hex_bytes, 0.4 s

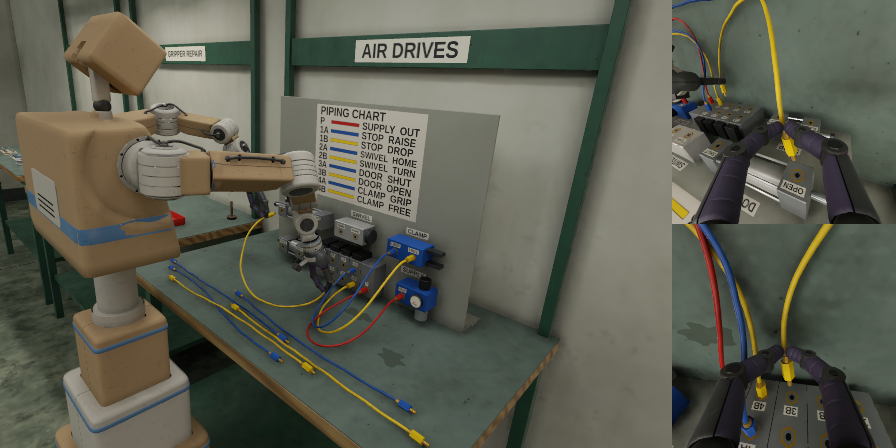R 0 593 1173, 29 95 10, -69 13 72, 0, tips 0 -8 147, 0 9 147. L -225 431 1389, 42 89 -16, -62 41 67, 0, tips 0 8 147, 0 -8 147. Base. Camera 631, 2 31 95, 100 -6 0

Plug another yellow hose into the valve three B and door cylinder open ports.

7FB801805800800800FFF800800800800800800800800800800800800FFF800800800800800800800800800
